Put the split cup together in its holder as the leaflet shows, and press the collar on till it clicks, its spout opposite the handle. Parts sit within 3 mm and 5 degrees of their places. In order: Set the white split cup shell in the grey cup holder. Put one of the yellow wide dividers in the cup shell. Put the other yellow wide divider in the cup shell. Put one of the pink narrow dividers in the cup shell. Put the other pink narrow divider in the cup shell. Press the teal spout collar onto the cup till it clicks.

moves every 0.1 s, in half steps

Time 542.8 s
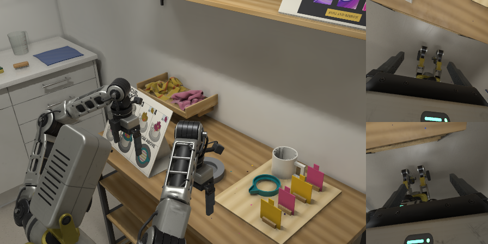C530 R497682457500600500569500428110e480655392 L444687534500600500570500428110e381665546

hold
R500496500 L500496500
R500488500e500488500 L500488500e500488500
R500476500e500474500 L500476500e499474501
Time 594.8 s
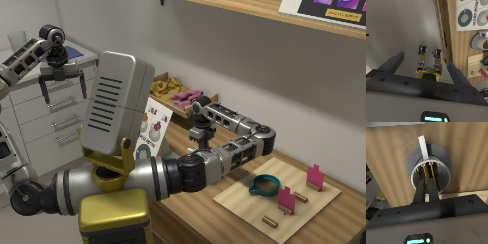C530 R510730583500600500568500573010e555681527 L396645548500600500598500517110e352624502

R502482499
R505464497
R525454480
R547456459
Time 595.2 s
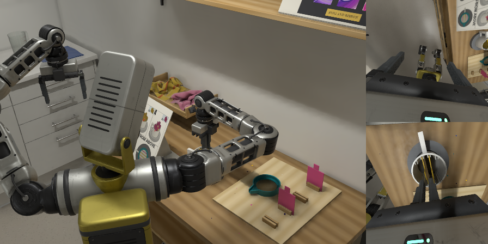C530 R514722580500600501568500573010e557679525 L396645548500600500598500517110e352624502

R565474441500502500500
R573496431500504500504
R578506428498504501500
R580504429497504499506
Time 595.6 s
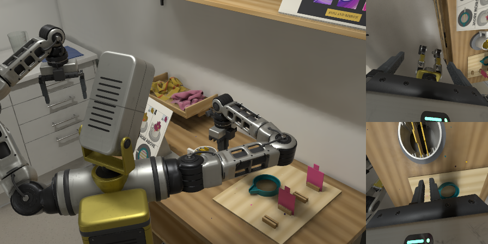C530 R528721567500600501570500572014e567676506 L396645548500600500598500517110e352624502

R580502429499504498500
R582504430500504500506e519490398
R580506429498504501500e510494399
R579504427500504500506e501494400
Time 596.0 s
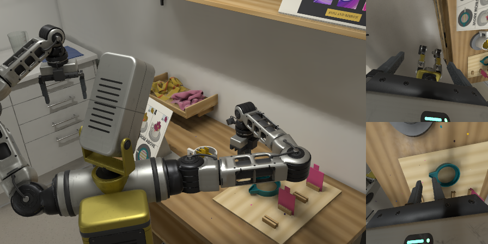C530 R548722549500600500572500569032e571674483 L396645548500600500598500517110e352624502

R578504428499506498500e496492406
R579504430499506498503
R580504431500504500500
R578502433500504500500
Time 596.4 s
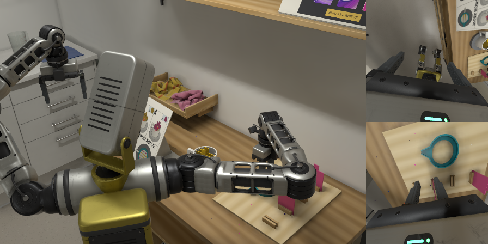C530 R565723533500600501575500567035e569672463 L396645548500600500598500517110e352624502

R574500437
R568502443
R551506457e487504468
R532508473
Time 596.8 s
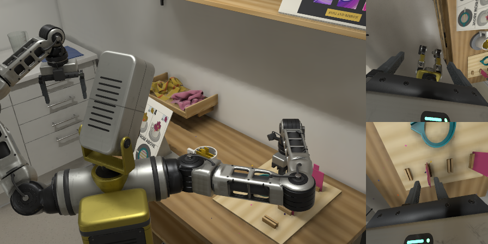C530 R578723522500600501575500566035e565672451 L396645548500600500598500517110e352623502

R516506488499502498500
hold
hold
hold
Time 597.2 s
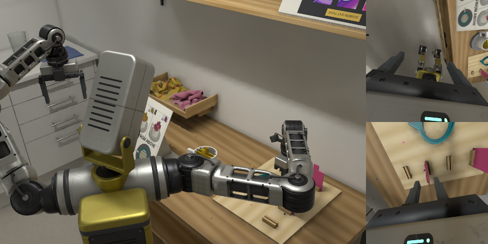C530 R579724521500600500576500565035e564672450 L396645548500600500598500517110e352623502

R500514500
R500530500500502500487
R500534500
R500530500
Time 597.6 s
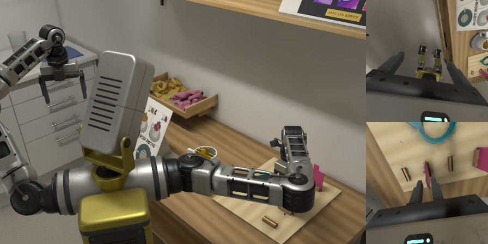C530 R579730521500600500576500565022e564672450 L396645548500600500598500517110e352623502

R500518500
hold
hold
R500500500500500500478
hold
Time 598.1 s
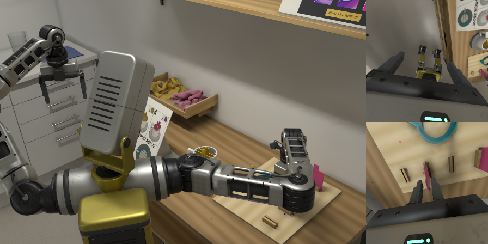C530 R579731521500600500576500565022e564672450 L396645548500600500598500517110e352623502

hold
hold
hold
hold
R500486500499500503500
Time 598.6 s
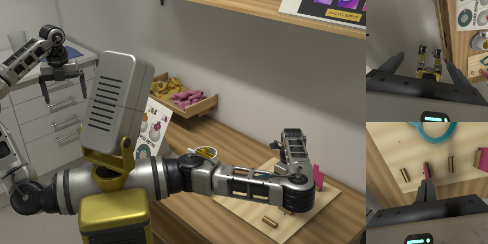C530 R579731521501600501576499565002e564672450 L396645548500600500598500517110e352623502

R500468500
R493452504e501500506
R483442511e505500511
R465440527
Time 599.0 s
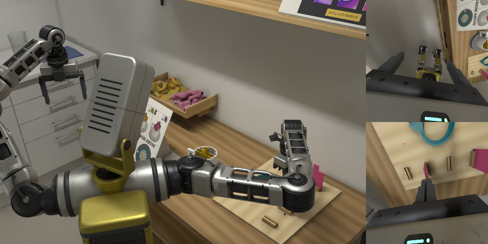C530 R578722522500600500576500565002e565672451 L396645548500600500598500517110e352624502

R450446541500498500500
R441464549
R441480549500498500500
R453490538
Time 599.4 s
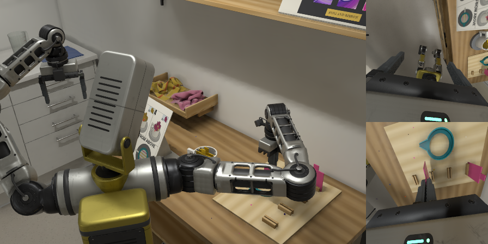C530 R567713531500600500575500566002e568671461 L396645548500600500598500517110e352624502

R471492525500498500500
R487496513
R496498505
hold
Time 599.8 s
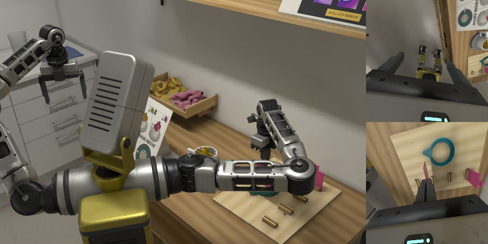C530 R562712536500600500575500567002e569671465 L396645548500600500598500517110e352624502

hold
R487498510500498500500
R470492523
R450488541500498500500
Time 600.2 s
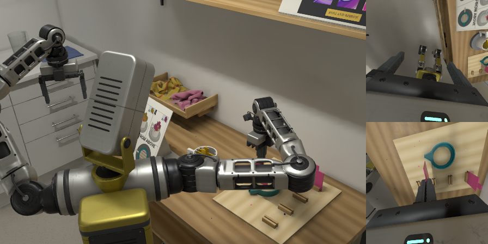C530 R559711538500600500574500567002e570671468 L396645548500600500598500517110e352624502

R433484556500496500500e509512579
R423480562500496500500e505516596
R419478567501496502500e496514604
R416478566501496502500
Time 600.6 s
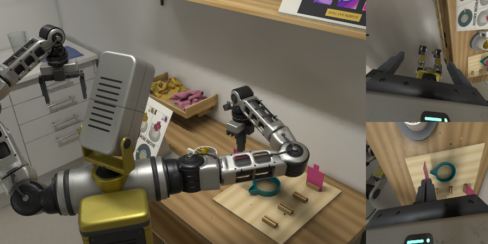C530 R540706553500600500572500570002e571673488 L396645548500600500598500517110e352624502

R416482562500496500500
R417480563500496500500
R416478566500494500500
R416478566
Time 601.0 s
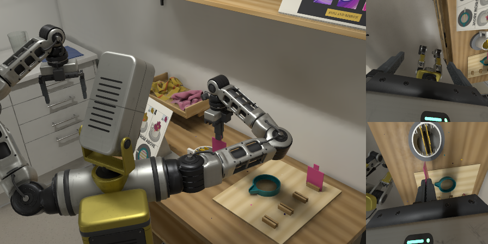C530 R524702566500600500570500572002e564675513 L396645548500600500598500517110e352624502

R417482563501496502500e449488588 Le500502500
R429496556e454478566
R444512547e465484546
R468528527
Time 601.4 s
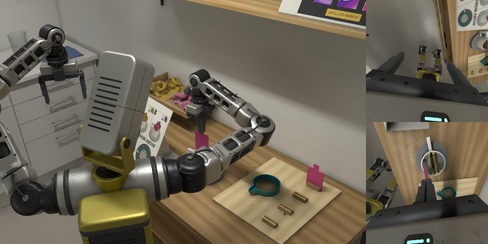C530 R508701578500600500568501573002e554672529 L396645548500600500598500517110e352624502

R487532510
R497520502
hold
hold
R503502501
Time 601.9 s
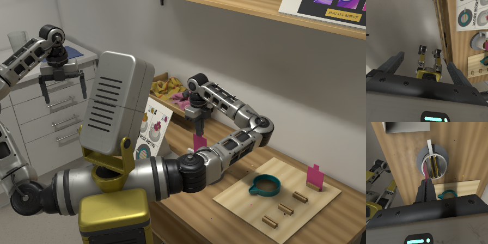C530 R507706580499600500568500573002e554674529 L396645548500600500598500517110e352624503

R504504502
R504508502
R501512502
R501518502
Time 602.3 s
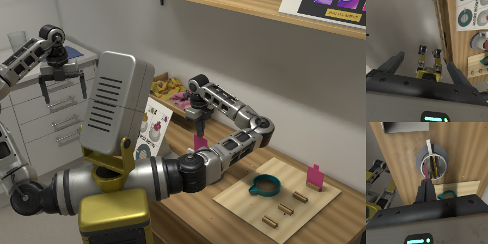C530 R507707580499600500568500573002e554674529 L396645548500600500598500517110e352624503

R501526502
R500538500502500499500
R500548500
R502556499
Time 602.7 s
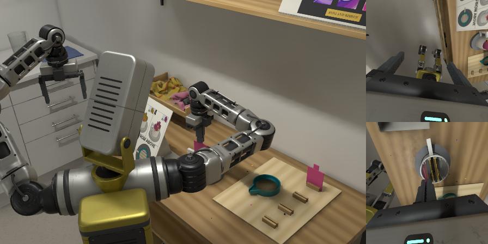C530 R507715580500600500568500573002e555677528 L396645548500600500598500517110e352624502

R503558501
R501552502
R501544502
R500532500
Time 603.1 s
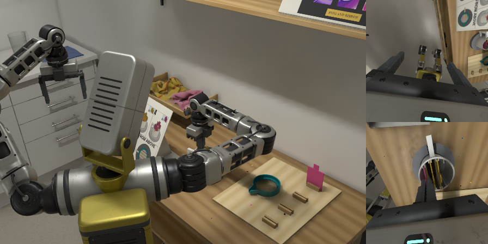C530 R507727580500600500568500573002e556680527 L396645548500600500598500517110e352624502

R500522500
hold
R501504502
hold
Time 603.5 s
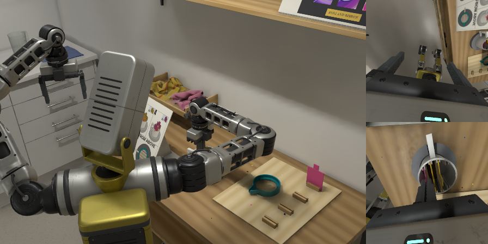C530 R507730580500600500568500573002e556681527 L396645548500600500598500517110e352624503

hold
R500502500500500500514
R500502500500500500508
hold
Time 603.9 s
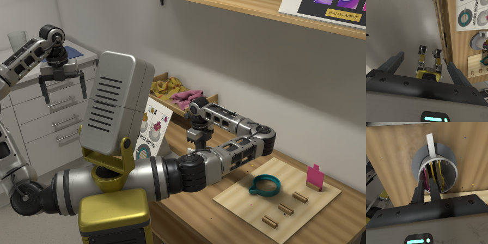C530 R507730580500600500568500573010e556681527 L396645548500600500598500517110e352624503

hold
R502490499
R502474499
R514460496
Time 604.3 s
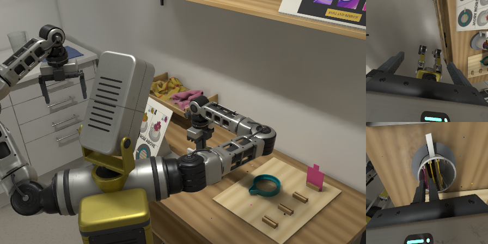C530 R507727580500600500568500573010e556680527 L396645548500600500598500517110e352624503

R539450487
R567458479500502500500
R588480476
R596496473499502498500
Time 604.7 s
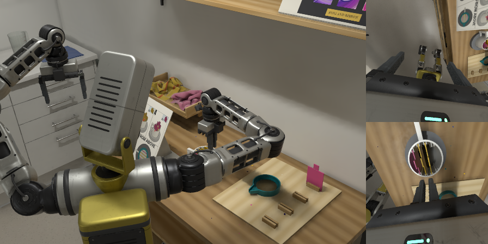C530 R521719576500600501569500573010e562678518 L396645548500600500598500517110e352624503

R600502471499504498500
R601500473500504500505
R598498472500504500500
R598496472500504500505
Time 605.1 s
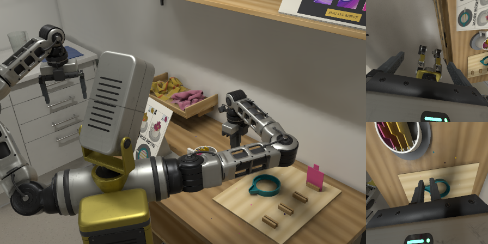C530 R540719571500600500570500571015e568676503 L396645548500600500598500517110e352624503

R602496474
R604496473499502498505
R602496472499504498500e508500460
R602496472500504500505e507504465
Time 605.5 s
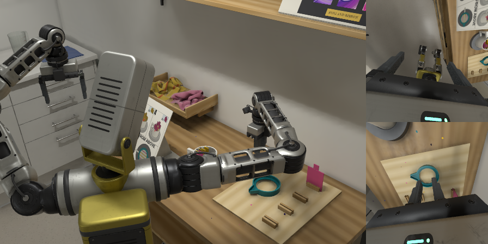C530 R565718564500600500572500569025e570674492 L396645548500600500598500517110e352624503

R602498474500504500500
R600498475500504500505
R597500478501504497500
R598500476
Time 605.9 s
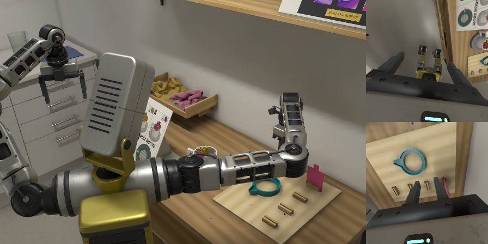C530 R585718558499600500574501567035e571674488 L396645548500600500598500517110e352624502

R600500475499502498500
R597504475500504500500
R590510477
R569516483
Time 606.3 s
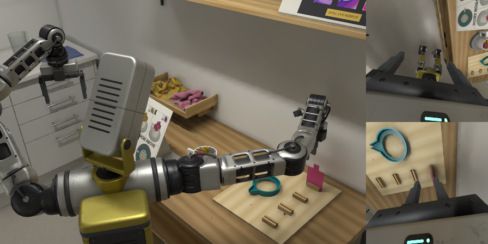C530 R609719552499600500576501566035e570674492 L396645548500600500598500517110e352624502

R537526491
R512524497
R502512499
R500502500
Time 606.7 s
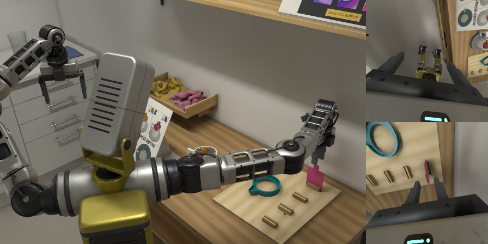C530 R614723551499600500575500566035e570675493 L396645548500600500598500517110e352624502

hold
hold
R501518502
R504534502499500498487
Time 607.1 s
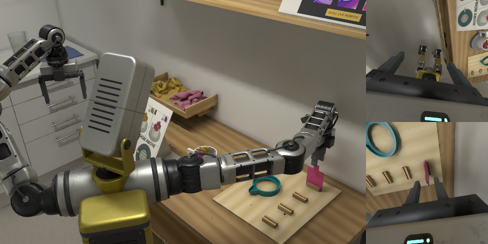C530 R614725551500600500576500566035e570675493 L396645548500600500598500517110e352624503

R503538501
R502534499500502500500
R502520499
hold
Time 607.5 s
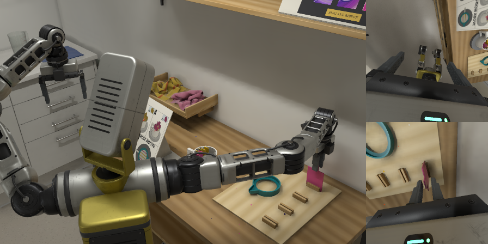C530 R614732551500600500576500565022e570675494 L396645548500600500598500517110e352624503

hold
R498500501500500500478
hold
R500500500
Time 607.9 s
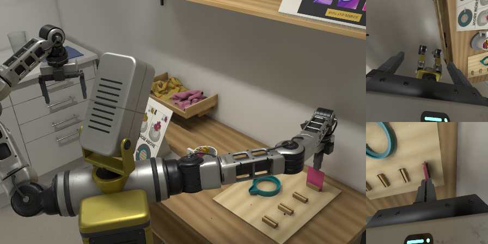C530 R614732551500600500576500565002e570675494 L396645548500600500598500517110e352624502

hold
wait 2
R500484500
R498464501
R492444505
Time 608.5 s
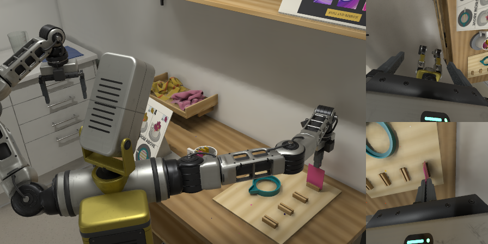C530 R614728551500600500576500565002e570675494 L396645548500600500598500517110e352624503

R484430508
R466432514500498500500
R451442519
R450464517
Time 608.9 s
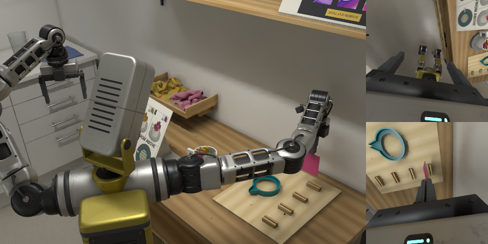C530 R607713554501600500576499565002e570674494 L396645548500600500598500517110e352624502

R460484515
R479496508499498503500
hold
hold
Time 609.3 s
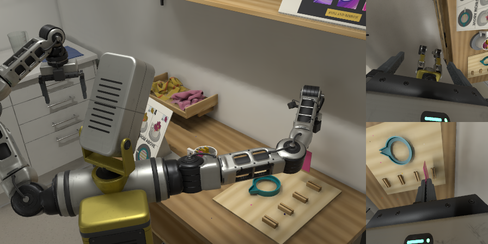C530 R602711556500600500575500566002e570674494 L396645548500600500598500517110e352624502

R485500507
R465498515
R443494522499498498500
R424492529500496500500
